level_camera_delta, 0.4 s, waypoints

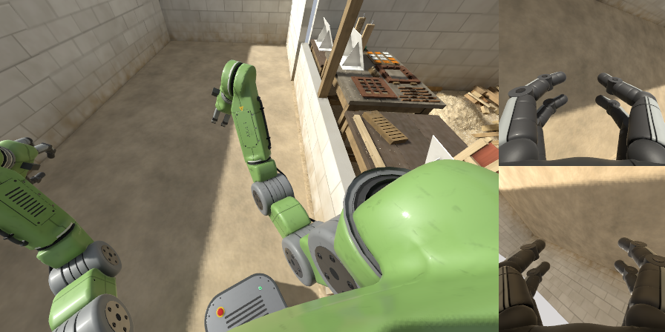R -100 386 589, -30 71 64, -27 58 -77, 99, tips 19 -58 147, 18 58 147, -18 58 147, -18 -58 147. L -603 388 316, -48 71 52, 27 -44 86, 42, tips 18 29 146, 18 -30 147, -18 -29 147, -18 29 147. Base. Head -26 52. Camera 1548, 0 78 62, 100 0 0

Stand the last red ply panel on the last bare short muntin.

R500500500500500500501t500500500i500500500m500500500r500500500 L501500500500500500501t500500500i500500500m500499500r500500500 B600499355
